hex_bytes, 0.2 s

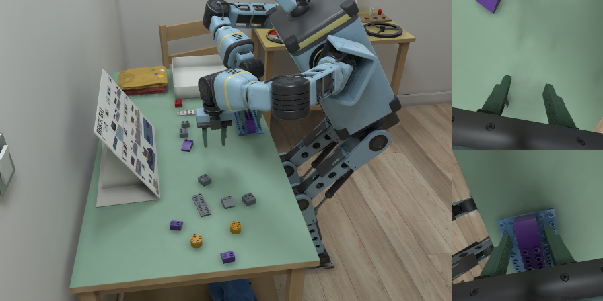R 81 849 1402, 1 100 -1, -99 0 -12, 49. L -48 804 1199, -1 100 0, 99 1 15, 48. Base. Camera 893, -1 57 82, 100 1 0

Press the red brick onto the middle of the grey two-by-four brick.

7CA8406F38008008008E784B7CF81381785A5118F2800800800
